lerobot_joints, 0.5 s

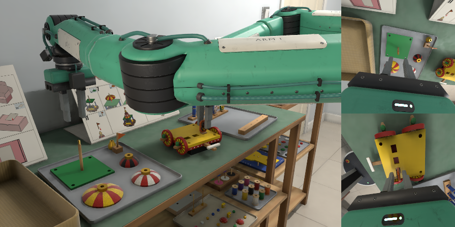R joints 92 15 -104 88 -87 76 1, 594 4 75, 0 0 -100, 95 -31 0, 24. L joints 86 34 -76 55 80 -97 8, 769 358 169, 0 0 -100, -19 -98 0, 30. Torso joints 620. Base. Camera 130 815 436, 56 -76 -33, -81 -59 0
{"right_j1.pos": 92.3, "right_j2.pos": 15.1, "right_j3.pos": -104.1, "right_j4.pos": 88.1, "right_j5.pos": -87.4, "right_j6.pos": 76.3, "right_j7.pos": 0.6, "right_grip.pos": 22, "left_j1.pos": 85.5, "left_j2.pos": 34.2, "left_j3.pos": -75.9, "left_j4.pos": 54.5, "left_j5.pos": 80.0, "left_j6.pos": -97.3, "left_j7.pos": 8.2, "left_grip.pos": 27, "t1.pos": 620.3, "forward.pos": 0.0, "left.pos": 0.0, "turn_left.pos": 0.0}

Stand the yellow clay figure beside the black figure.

{"right_j1.pos": 97.2, "right_j2.pos": 21.0, "right_j3.pos": -100.9, "right_j4.pos": 90.6, "right_j5.pos": -83.5, "right_j6.pos": 81.2, "right_j7.pos": -5.2, "right_grip.pos": 22, "left_j1.pos": 85.6, "left_j2.pos": 34.1, "left_j3.pos": -75.9, "left_j4.pos": 54.4, "left_j5.pos": 80.0, "left_j6.pos": -97.3, "left_j7.pos": 8.2, "left_grip.pos": 27, "t1.pos": 620.1, "forward.pos": -0.1, "left.pos": -0.1, "turn_left.pos": 0.0}
